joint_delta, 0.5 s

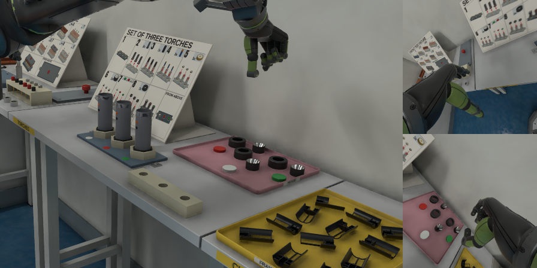R joints 21 111 -25 102 95 -39 13, 444 -540 240, 15 -11 -98, 99 -7 15, 22, tips 17 21 107, 17 72 108, 6 44 74, -10 40 66, -21 39 59. L joints 87 67 -77 140 62 -86 72, 390 215 182, 0 -1 -100, -100 0 0, 96, tips 15 12 123, 21 -106 124, 4 -106 125, -13 -107 122, -28 -104 102. Torso joints 380. Base. Camera -523 -882 422, 85 42 -31, 46 -88 7

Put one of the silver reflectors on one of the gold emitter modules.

R732410255450477479465501t500500500i500500500m500500500r500500500l500500500 L500499500500500499500500 B500500500
